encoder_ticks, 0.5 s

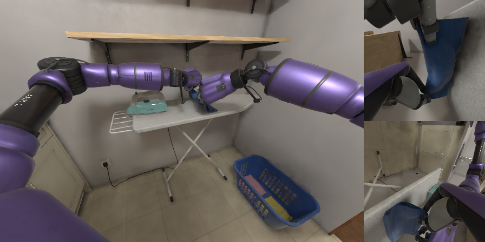R joints 110 10 -82 70 -66 44 67, 960 222 984, 74 53 -42, -66 69 -29, 0, tips 26 69 215, 29 94 218, 12 79 110, -18 75 98, -39 73 89. L joints 126 41 -113 90 28 -41 31, 1128 383 989, 72 46 -52, -66 68 -31, 0, tips 26 -67 218, 29 -91 220, 11 -79 110, -18 -75 98, -39 -73 89. Torso joints 203. Camera 202 38 1258, 78 36 -51, 41 -91 -1
3298,2160,1114,2840,1292,2549,2806,0,26,69,215,29,94,218,12,79,110,-18,75,98,-39,73,89,3478,2516,768,3068,2371,1576,2400,0,26,-67,218,29,-91,220,11,-79,110,-18,-75,98,-39,-73,89,203

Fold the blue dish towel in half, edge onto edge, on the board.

3252,2155,1097,2896,1280,2471,2856,0,29,91,207,33,70,208,12,79,109,-18,76,97,-38,73,89,3489,2568,724,3134,2393,1560,2358,0,29,-99,207,35,-58,207,11,-79,110,-18,-75,98,-38,-73,88,204
